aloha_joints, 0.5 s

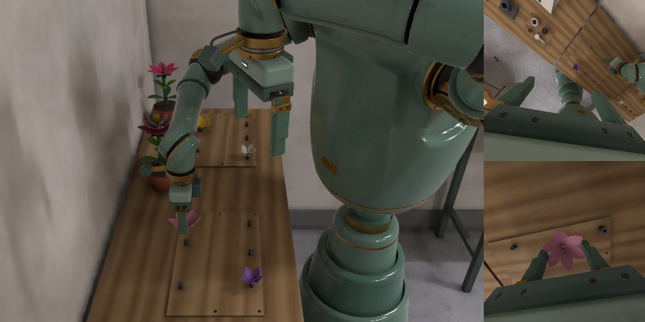R joints 66 25 -85 84 -144 95 56, 472 -116 83, 0 0 -100, -42 -91 0, 65. L joints 137 37 -111 98 160 -112 93, 437 180 487, 0 0 -100, 0 -100 0, 110. Torso joints 383. Base. Camera 736 739 858, -36 -74 -56, -90 43 1
[2.396, 0.638, -1.930, 1.717, 2.794, -1.959, 1.623, 1.00, 1.150, 0.439, -1.491, 1.472, -2.521, 1.666, 0.983, 0.59, 0.383, 0.000, 0.000, 0.000]

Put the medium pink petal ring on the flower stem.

[2.397, 0.638, -1.930, 1.718, 2.794, -1.959, 1.624, 1.00, 1.130, 0.781, -1.433, 1.885, -2.544, 1.768, 1.240, 0.53, 0.383, 0.000, 0.000, 0.000]
